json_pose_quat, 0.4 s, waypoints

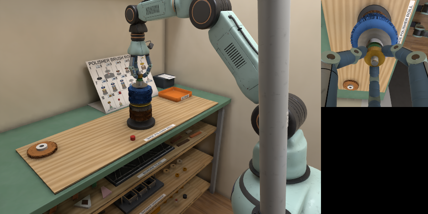R 565 -21 257, 0 0 -100, -92 40 0, 27, tips 0 -21 146, 19 10 146, -19 10 146. Base. Camera -182 671 535, 61 -68 -40, -75 -67 0
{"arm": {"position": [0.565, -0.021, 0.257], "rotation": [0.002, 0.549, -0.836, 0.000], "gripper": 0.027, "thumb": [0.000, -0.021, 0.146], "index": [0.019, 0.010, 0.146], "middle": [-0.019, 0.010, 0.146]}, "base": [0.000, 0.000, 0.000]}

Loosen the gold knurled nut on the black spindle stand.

{"arm": {"position": [0.566, -0.020, 0.257], "rotation": [0.002, 0.522, -0.853, 0.000], "thumb": [0.000, -0.022, 0.146], "index": [0.020, 0.011, 0.147], "middle": [-0.020, 0.011, 0.146]}}
